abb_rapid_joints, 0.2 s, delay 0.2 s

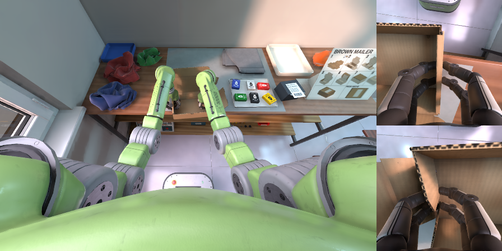R joints -13 12 39 50 33 -120 -43, 585 -116 15, 8 -13 -99, -10 99 -14, 0, tips 18 -9 144, 18 6 142, -18 7 143, -18 -8 143. L joints -11 10 44 52 50 -131 -25, 563 96 40, 0 -5 -100, -10 99 -5, 4, tips 18 11 144, 18 -9 143, -18 -10 143, -18 11 144. Torso joints 699. Base. Head 0 64. Camera 95 1 725, 44 0 -90, 0 -100 0
T_ROB_R: MoveAbsJ [-13.2,12.2,38.9,49.7,32.8,-120.5,-42.9], vmax, fine, tool0;
T_ROB_R: g_MoveTo 0.0;
T_ROB_R: Set_thumb [18.1,-9.1,144.0];
T_ROB_R: Set_index [18.4,5.6,142.3];
T_ROB_R: Set_middle [-18.4,6.8,143.2];
T_ROB_R: Set_ring [-18.4,-7.6,143.0];
T_ROB_L: MoveAbsJ [-10.7,9.7,43.7,51.5,50.5,-131.4,-24.8], vmax, fine, tool0;
T_ROB_L: g_MoveTo 4.5;
T_ROB_L: Set_thumb [18.3,11.1,143.9];
T_ROB_L: Set_index [18.4,-9.4,143.3];
T_ROB_L: Set_middle [-18.4,-9.6,143.4];
T_ROB_L: Set_ring [-18.4,10.7,143.9];
Set_torso [699.1];
Set_base [0.0,0.0,0.0];
Set_head [0.1,64.0];

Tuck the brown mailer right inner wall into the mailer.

T_ROB_R: MoveAbsJ [-13.2,12.3,38.6,49.5,32.6,-120.1,-43.1], vmax, fine, tool0;
T_ROB_R: g_MoveTo 0.3;
T_ROB_R: Set_thumb [18.3,-3.5,141.7];
T_ROB_R: Set_index [17.4,-1.2,139.3];
T_ROB_R: Set_middle [-19.4,-2.4,139.6];
T_ROB_R: Set_ring [-19.4,5.3,136.8];
T_ROB_L: MoveAbsJ [-11.8,10.5,43.4,50.9,48.5,-132.0,-24.4], vmax, fine, tool0;
T_ROB_L: g_MoveTo 0.0;
T_ROB_L: Set_thumb [18.3,-4.8,136.1];
T_ROB_L: Set_index [18.4,12.6,131.6];
T_ROB_L: Set_middle [-18.4,11.5,132.6];
T_ROB_L: Set_ring [-18.4,-13.9,131.1];
